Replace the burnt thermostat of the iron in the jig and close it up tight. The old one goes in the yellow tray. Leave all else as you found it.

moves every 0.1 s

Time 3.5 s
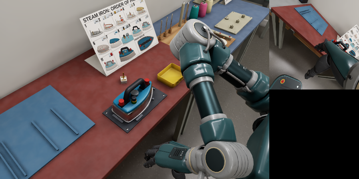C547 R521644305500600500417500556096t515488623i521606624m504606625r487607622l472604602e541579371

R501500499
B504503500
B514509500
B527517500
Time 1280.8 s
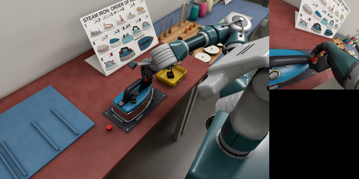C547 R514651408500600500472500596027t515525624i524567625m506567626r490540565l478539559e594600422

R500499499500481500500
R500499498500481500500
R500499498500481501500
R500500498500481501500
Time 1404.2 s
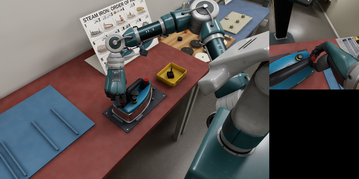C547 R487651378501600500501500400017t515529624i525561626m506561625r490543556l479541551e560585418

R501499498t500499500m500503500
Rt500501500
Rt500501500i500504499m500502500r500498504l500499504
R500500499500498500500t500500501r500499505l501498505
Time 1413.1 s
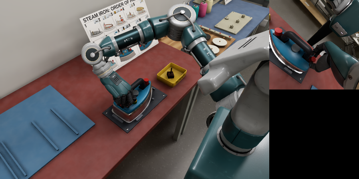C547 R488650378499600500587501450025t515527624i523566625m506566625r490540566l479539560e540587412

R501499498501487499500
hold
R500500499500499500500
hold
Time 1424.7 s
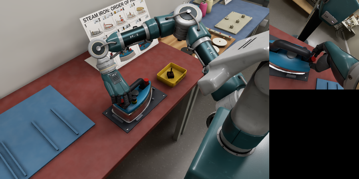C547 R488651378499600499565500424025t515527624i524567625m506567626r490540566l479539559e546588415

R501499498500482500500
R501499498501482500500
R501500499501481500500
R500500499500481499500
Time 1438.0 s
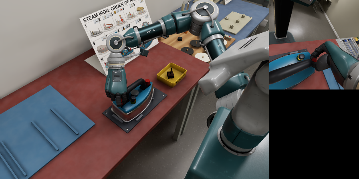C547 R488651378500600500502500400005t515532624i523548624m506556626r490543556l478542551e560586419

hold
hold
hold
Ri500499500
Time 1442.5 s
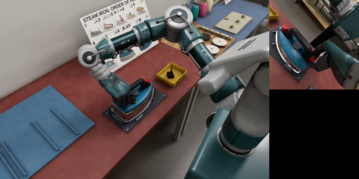C547 R487651378499600500591501458014t515527625i525557626m506554625r490540566l479539559e537588410

R500500499500510500500t500505499i499496498m500500499
R500500500500516500500t501510498i499492498m500499498r500500499l500500499
R501500500500518500500t501510498m500498498r500500497l500500497
R501500499500519500500t503510498l501500497
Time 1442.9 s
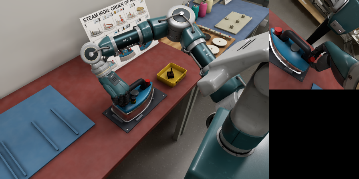C547 R487651378499600500580501440012t513529624i525556626m506554625r490540565l479540558e540588412

R500500499500519500500t504511497i498493497m500496498r500500497
R500500500500519500500t505512497i498493497m500496498r500500497l501501498
R501500500500518500500t505513497i498492497l500500498
R501500500500518500500t506512497r500500497l500500498
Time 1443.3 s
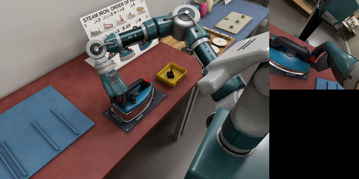C547 R486651378499600500561500420011t512529624i525556626m506554625r490540561l479540555e545588415

R501500500500519500500l500500498e514497505
R501499500501519500500r500501497l500501498
R501499500501519500500
R502499500500519500500
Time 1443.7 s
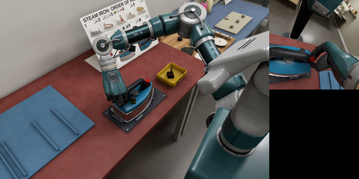C547 R486651378500600501536501407011t513529624i525557626m506554625r490541558l479541552e551587417

R502499499500518500500t507512497i497491497r499501499l500501499
R502500499500518500500
R502500499500519500500
R502499499500516500500r500501499l500500499
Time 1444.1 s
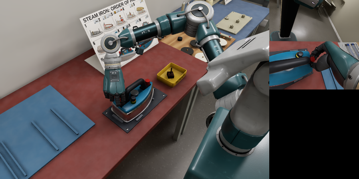C547 R486651378500600500509500400011t513529624i524557626m506554624r490542557l478542552e558587419

R502500499500508500500
R503500499
hold
hold
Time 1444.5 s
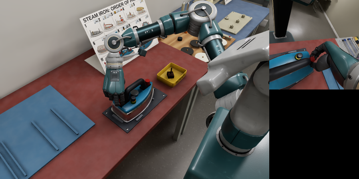C547 R486651378499600500502500400011t513529624i524557626m506554625r490542556l478542551e560587419

R501499499500500500500
Rt508513497r500501499
hold
hold
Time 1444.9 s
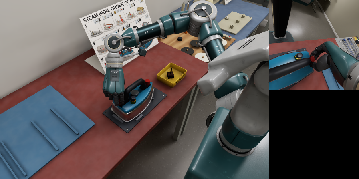C547 R485651378499600500501500400011t515529624i524557626m506553624r490543556l478542551e560587419

Rt504509498i499493498m500498499
Rt501503500i500498500m500499500
Rt499499500i500501500m500501500
Rt500499500m500502500
Rt500498499i499502499m500502499
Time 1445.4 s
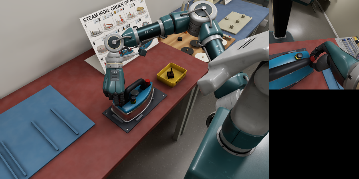C547 R486651378499600500501500400014t514528625i525559627m506555625r490543556l478542551e560587419

R501500498t501498500i499502500m500503500
Rt501494500i500508499m500509500r500499502l500499501
Rt501496500i500508499m500513500r500499504l500499504
Rt500499500m500509501r500497505l501498504
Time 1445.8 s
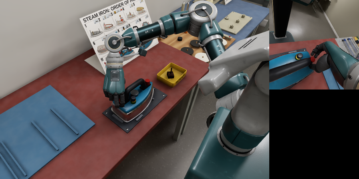C547 R486651378499600500501500400028t515523624i524567625m506566624r490542559l478540553e559587419

Rt500503500i500502500r500498506l500500504
R501500499500498500500m500500501r500500504l500500502
R502500499501491500500t500503500i500499500m500499500r500500504l500500502
R503500498501485500500r500500502l500500502
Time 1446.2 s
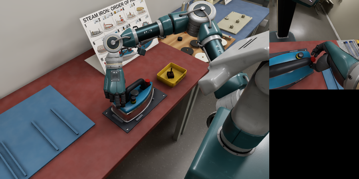C547 R486651378499600500510501401026t515526624i524567625m506567626r490540564l478540557e558587419

R502500498500482500500r500500502
R501500499500482500500l501499503
R500500499501481499500r500500501l501499502
R500500499501481499500
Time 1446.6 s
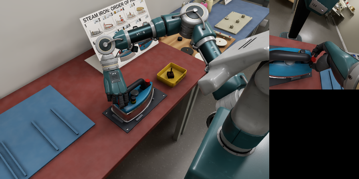C547 R487651378500600501538501407025t515527625i524567625m506567625r490540566l479539559e552588417

R500499498500482500500
R501499499500482500500
R501499499500482500500
R500499498500482500500
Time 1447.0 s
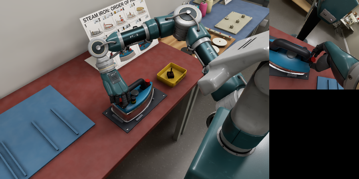C547 R487651378499600500561500421025t515527625i524567625m506567625r490540566l479539559e546589415

R501500499500481500500e486498493
R501500499501481500500
R501500499501482500500
R501500499500482499500
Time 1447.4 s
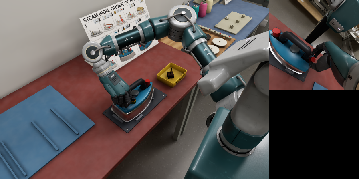C547 R487651378499600500581501441025t515527625i524567625m506567625r490540566l479539559e541588413

R500500499500482499500
R500500499500483500500
R500499499501490500500
R501499499501497500500
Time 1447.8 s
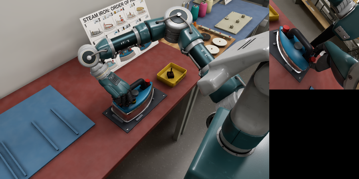C547 R487651378500600500591500458025t515527625i524567625m506567625r490540566l479539559e537588411

hold
hold
Rt500504500i500497500m500496500
Rt500505500i500495500m500495500
